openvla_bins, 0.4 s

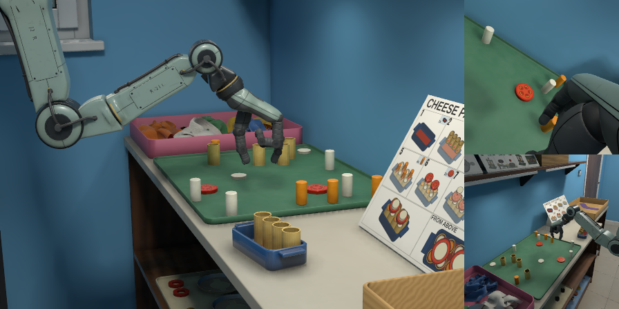R 64 4 1702, 1 97 23, 99 -3 11, 28, tips 20 24 149, 20 89 150, 8 53 90, -13 49 79. Base. Camera 501, -2 -97 -23

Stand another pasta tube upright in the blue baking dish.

129 113 185 127 118 125 63 128 128 128 128 128 128 128 128 128 128 128 128 128 128 128
